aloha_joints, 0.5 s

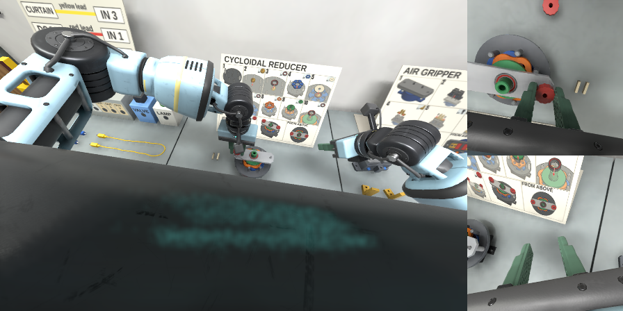R joints 38 56 -39 126 -131 71 26, 441 -237 995, 53 28 -80, 46 -89 0, 40. L joints 99 19 -110 100 -92 71 -102, 401 53 948, 0 0 -100, 6 100 0, 26. Torso joints 519. Base. Camera 77 11 1429, 53 9 -84, 17 -99 0
[1.721, 0.334, -1.918, 1.745, -1.600, 1.232, -1.787, 0.24, 0.658, 0.972, -0.672, 2.200, -2.291, 1.240, 0.449, 0.36, 0.519, 0.000, 0.000, 0.000]

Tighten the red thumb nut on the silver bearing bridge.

[1.731, 0.329, -1.931, 1.739, -1.592, 1.224, -2.850, 0.00, 0.658, 0.972, -0.672, 2.199, -2.290, 1.240, 0.449, 0.36, 0.519, 0.000, 0.000, 0.000]
